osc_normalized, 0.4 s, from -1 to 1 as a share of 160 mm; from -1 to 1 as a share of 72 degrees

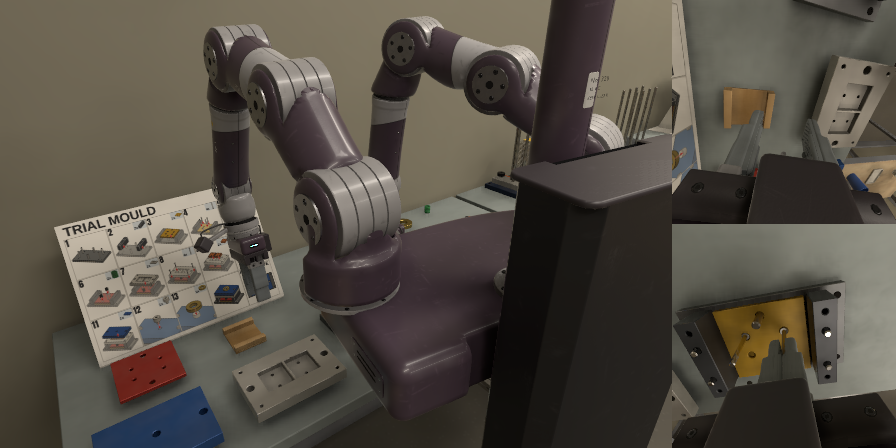R 370 -29 87, -1 0 -100, 17 -99 0, 5. L 394 249 121, -26 -4 -96, -95 -15 26, 45. Base. Camera -378 387 644, 83 -34 -44, -40 -91 -5

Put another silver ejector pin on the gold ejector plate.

[0.002, 0.001, -0.023, 0.000, 0.000, 0.000, 0.89, 0.000, 0.000, 0.000, 0.000, 0.000, 0.000, 0.04, 0.000, 0.000, 0.000]
